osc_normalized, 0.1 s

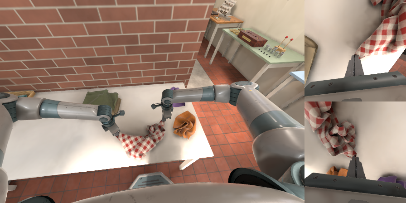R 536 -143 849, 2 0 -100, 100 -1 2, 2. L 463 200 850, 1 1 -100, -83 -56 -2, 2. Base. Head -7 51. Camera 133 -8 1573, 63 -7 -78, -11 -99 0

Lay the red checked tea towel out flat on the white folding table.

[0.000, -0.009, 0.105, 0.002, -0.040, 0.012, 1.00, 0.037, -0.003, 0.108, 0.014, -0.038, -0.089, 0.99, 0.000, 0.000, 0.000, 0.000, 0.000]
